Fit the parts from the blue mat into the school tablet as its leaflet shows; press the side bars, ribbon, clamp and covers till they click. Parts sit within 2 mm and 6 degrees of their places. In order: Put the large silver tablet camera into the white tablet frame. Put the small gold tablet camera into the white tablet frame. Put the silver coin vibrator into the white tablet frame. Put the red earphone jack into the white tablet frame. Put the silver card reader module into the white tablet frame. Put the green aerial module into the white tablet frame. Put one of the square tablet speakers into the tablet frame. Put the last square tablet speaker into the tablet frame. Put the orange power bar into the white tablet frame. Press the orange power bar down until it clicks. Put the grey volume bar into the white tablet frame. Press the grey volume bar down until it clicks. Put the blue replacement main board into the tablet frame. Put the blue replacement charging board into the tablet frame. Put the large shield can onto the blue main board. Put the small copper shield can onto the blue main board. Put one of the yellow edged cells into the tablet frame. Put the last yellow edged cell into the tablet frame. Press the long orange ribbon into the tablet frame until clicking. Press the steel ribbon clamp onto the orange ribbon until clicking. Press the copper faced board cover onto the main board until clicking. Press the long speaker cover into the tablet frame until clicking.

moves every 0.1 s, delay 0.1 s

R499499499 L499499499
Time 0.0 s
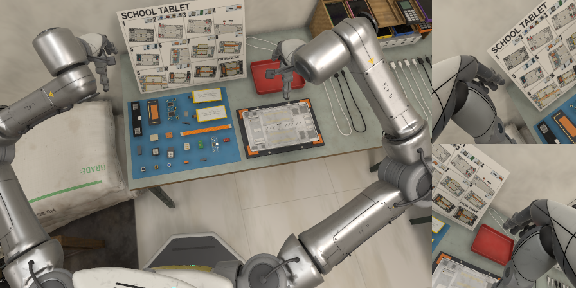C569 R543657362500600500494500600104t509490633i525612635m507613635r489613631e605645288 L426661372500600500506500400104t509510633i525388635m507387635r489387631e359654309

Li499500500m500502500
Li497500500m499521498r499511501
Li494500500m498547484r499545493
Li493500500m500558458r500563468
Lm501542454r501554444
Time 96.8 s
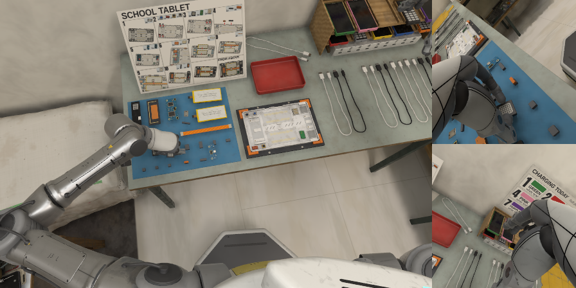C569 R609619366500600500494500600104t509490633i525612635m507613635r489613631e671607292 L459728332496600509400496498008t517466622i518431623m507453570r489455562e388660260

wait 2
L508497502500500499500
L517495506499499498500
L528494511498499498500e512510524
L538494515497499498500e517514531
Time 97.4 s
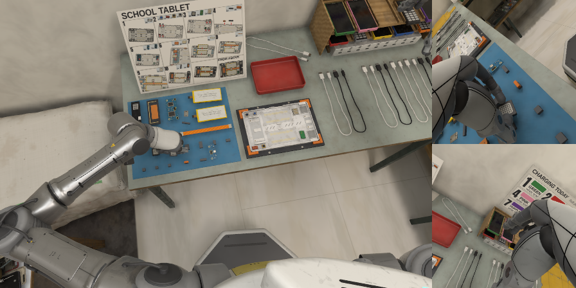C569 R609619366500600500494500600104t509490633i525612635m507613635r489613631e671607292 L462727334497600508400498498008t517466622i518431623m507453570r489455562e389662262

L545495517497498498500e522518535
L548496518498498497500
L549495519498499497500
L549495518498499497500
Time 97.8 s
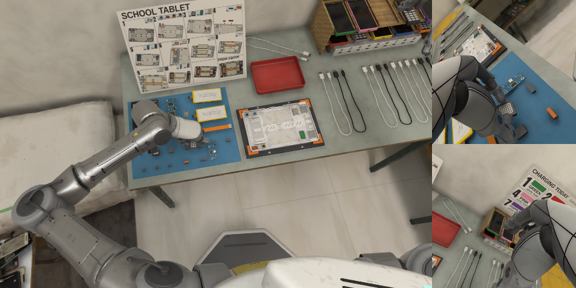C569 R609619366500600500494500600104t509490633i525612635m507613635r489613631e671607292 L481725341501600503400501496008t517466622i518431623m507453570r489455562e398669276

L549496518498498497500
L549497518498498497500
L548498519498498497500
L548498518498498497500
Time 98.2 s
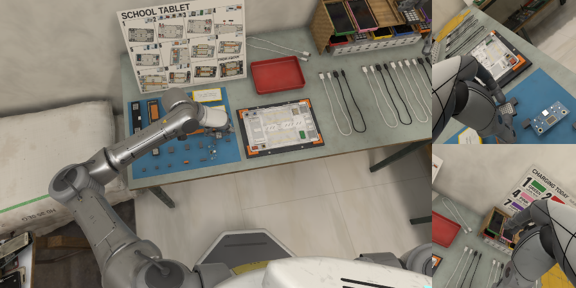C569 R609619366500600500494500600104t509490633i525612635m507613635r489613631e671607292 L504724349504600498400504494008t517466622i518431623m507453570r489455562e413675291

L548498518499498496500t500494498m500499499r500499499
L548498518499498496500t500494498
L548498519498498497500t500494498
L548499519498498497500t500494498
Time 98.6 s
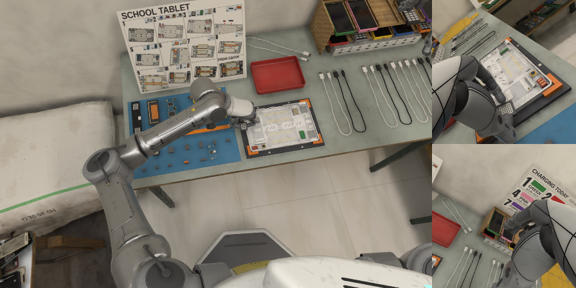C569 R609619366500600500494500600104t509490633i525612635m507613635r489613631e671607292 L526723357509599494401508491009t517466622i518431623m507452569r489454562e430679303

L548500518499498496500t500494498
L548500518499498496500t500494498
L548500519499498497500t500494498
L547501519499498497500t500494498
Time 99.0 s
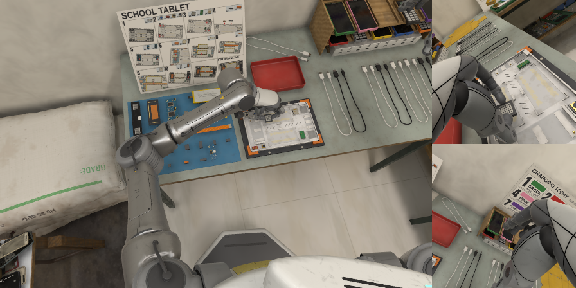C569 R609619366500600500494500600104t509490633i525612635m507613635r489613631e671607292 L548724365513599490401512488009t517466622i518431623m507452569r489454561e450680312

L546502518499498496500t500494498
L544502517499498496500t500494498
L538503515499498497500t500494498
L531505512499498497500t500494498
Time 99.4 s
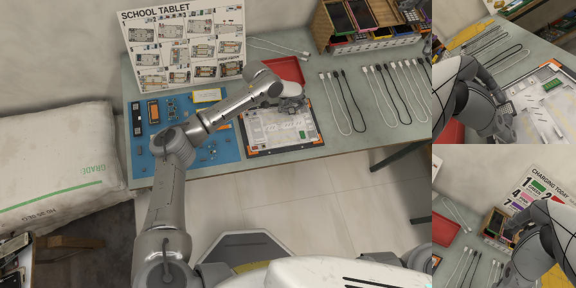C569 R609619366500600500494500600104t509490633i525612635m507613635r489613631e671607292 L569725372518597486402516485009t517466622i518431623m507452569r489454561e472678317

L521507509499498497500t500494498
L512507506t500494498
L504505502t500494498
L500502499t499495499r500500501
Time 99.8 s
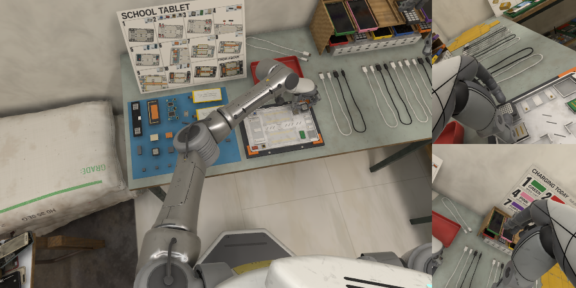C569 R609619366500600500494500600104t509490633i525612635m507613635r489613631e671607292 L580728377521596484403518483009t517466622i518431623m507452569r489454561e486676318

L498500499t499496499i500503499m500500502
Lt499496499m500500503r500501502
Lt499496498r500501502
Lt499496499m500501502r500501502
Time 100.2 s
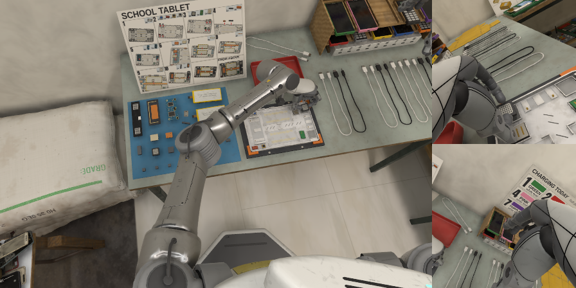C569 R609619366500600500494500600104t509490633i525612635m507613635r489613631e671607292 L581729377521597485403519483009t517466623i518431623m507452571r489454562e487676318

Lt499497499
Lt499497499r500500501
Lt499497499m500500501
Lt499497499
Lt499497499
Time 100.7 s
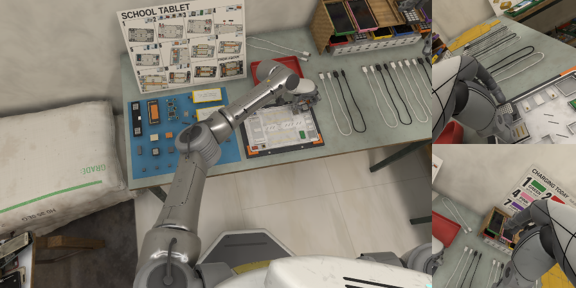C569 R609619366500600500494500600104t509490633i525612635m507613635r489613631e671607292 L581729377521597485403519483008t517466622i518431624m507453574r489455565e487676318

Lt499497499
L498499498t499497499
L498498497t499497499
Lt499497499
Lt499497499
Lt499497499
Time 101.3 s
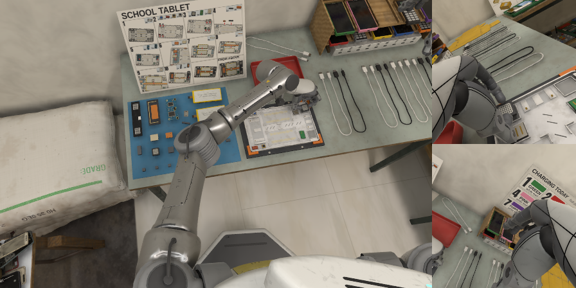C569 R609619366500600500494500600104t509490633i525612635m507613635r489613631e671607292 L580729377521597485403519483008t517466622i518431624m507453574r489455565e486677318

Lt499497499
L498500500498501499500t499497499
L498501500494502498500t499497499
L499502499493502498500t499497499
L500502498496501499500t499497499
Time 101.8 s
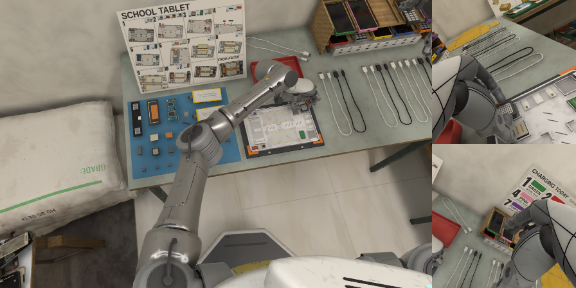C569 R609619366500600500494500600104t509490633i525612635m507613635r489613631e671607292 L580729377522595480403519483008t517466622i518431624m507453574r489455565e489675318

L499502498t499497499
Lt499497499
L498500497t499497499i501504499
L497500496t499497499
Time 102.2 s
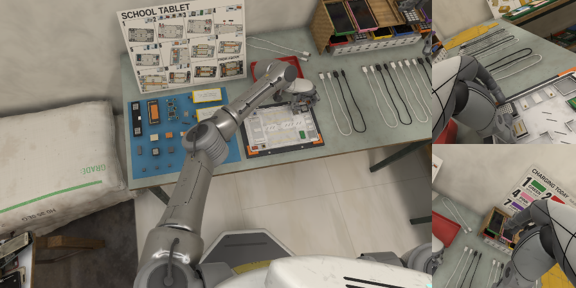C569 R609619366500600500494500600104t509490633i525612635m507613635r489613631e671607292 L580730377523594477403519484008t517466622i518431624m507453574r489455565e492674318

L497500496499500501500t499497500
L498500498497500501500t499497499
L499500499496500500500t499497500i501505498m500500499
L499500499496500500500t499497499i501506497r500500499
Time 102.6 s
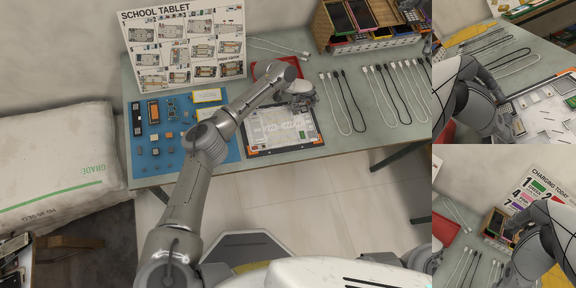C569 R609619366500600500494500600104t509490633i525612635m507613635r489613631e671607292 L580730376522594475403518483008t517465622i518430624m507453574r489455565e492674318

L499500499t499496499m500500498
L499500499499500500500t499496499i501507497m500499498r500499498
Lt499496499m500499498
Lt499495499i501506498
